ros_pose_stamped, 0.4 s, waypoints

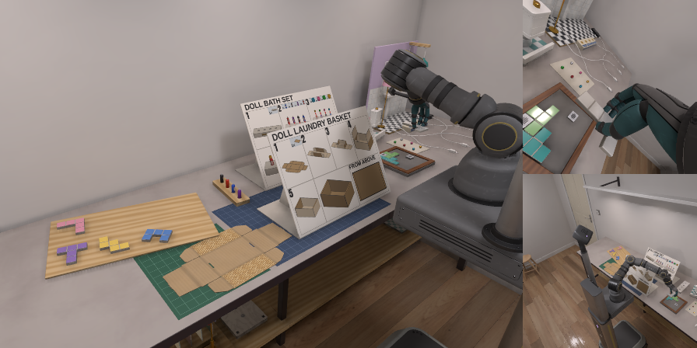R 431 -336 166, -2 1 -100, -4 -100 0, 18, tips 14 23 104, 18 54 105, 3 54 105. Base. Camera -223 926 636, 69 -56 -46, -62 -78 1
pose: {position: {x: 0.4309, y: -0.3356, z: 0.1657}, orientation: {x: -1.000, y: 0.021, z: 0.011, w: 0.002}}
gripper: {position: 0.0183}
thumb: {thumb_x: 0.0138, thumb_y: 0.0230, thumb_z: 0.1041}
index: {index_x: 0.0176, index_y: 0.0540, index_z: 0.1048}
middle: {middle_x: 0.0030, middle_y: 0.0537, middle_z: 0.1049}
base: {forward: 0.0000, left: 0.0000, turn_left: 0.000}

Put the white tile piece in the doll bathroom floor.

pose: {position: {x: 0.4512, y: -0.3909, z: 0.0718}, orientation: {x: -0.999, y: 0.039, z: 0.001, w: -0.001}}
gripper: {position: 0.0038}
thumb: {thumb_x: 0.0145, thumb_y: 0.0339, thumb_z: 0.1011}
index: {index_x: 0.0169, index_y: 0.0472, index_z: 0.1030}
middle: {middle_x: 0.0035, middle_y: 0.0493, middle_z: 0.1033}
base: {forward: -0.0002, left: -0.0003, turn_left: 0.000}
